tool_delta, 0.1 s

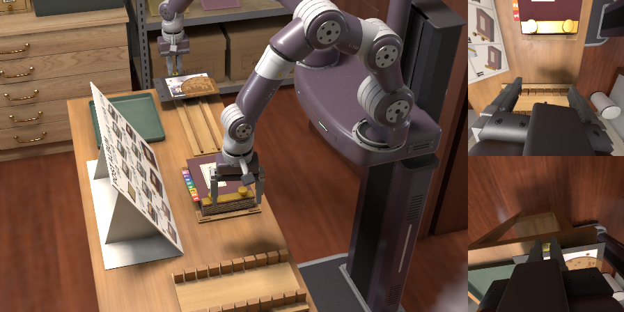R -174 1219 1939, 0 100 0, 96 0 27, 18. L 24 1117 1222, 0 100 1, 100 0 8, 94. Base. Camera 2129, 1 63 78, 100 -2 0

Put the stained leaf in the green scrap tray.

R500500500500500500482 L497500499499499498500 B500500500
